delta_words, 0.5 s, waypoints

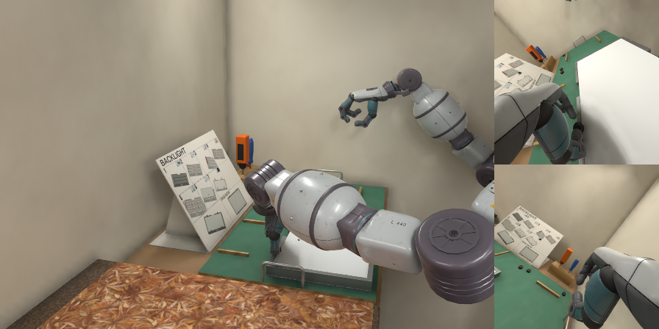R 379 326 1640, -36 93 8, -90 -37 21, 6, tips 24 39 133, 26 77 136, 9 54 93. L 69 551 1097, 0 100 0, -4 0 -100, 14, tips 24 -34 133, 26 -81 135, 8 -55 86. Base. Camera 599, 0 28 96, 100 1 0

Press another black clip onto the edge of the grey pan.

R right 0t500500500i500499500m500500500 L right 1 up 28 away 93 ccw 9 close 1t500499500i500500500m500500507 B500500500
